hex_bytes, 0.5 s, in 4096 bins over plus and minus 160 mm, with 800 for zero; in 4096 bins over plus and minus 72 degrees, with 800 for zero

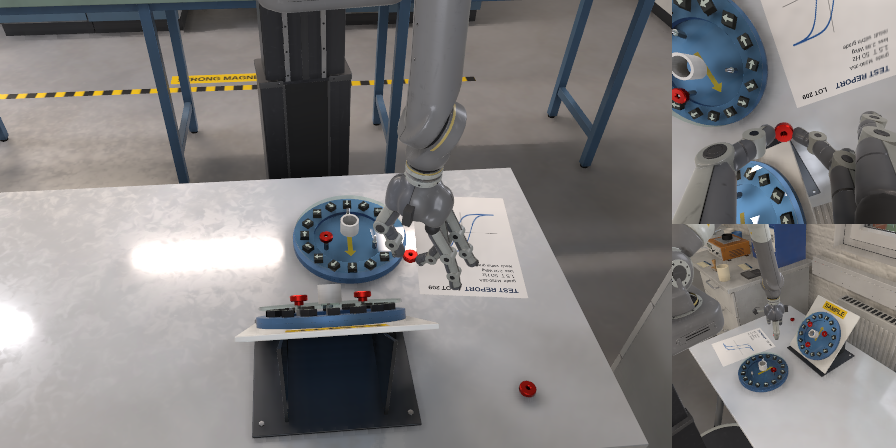R 140 746 719, -1 100 1, 90 1 -43, 21, tips 0 -24 176, 30 106 172, 0 21 178, -30 94 177. Base. Camera 1600, 0 69 73, 100 -1 0

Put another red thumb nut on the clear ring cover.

9875F481B7FF8055E8F4F800800800800800800800800800800800800800800800
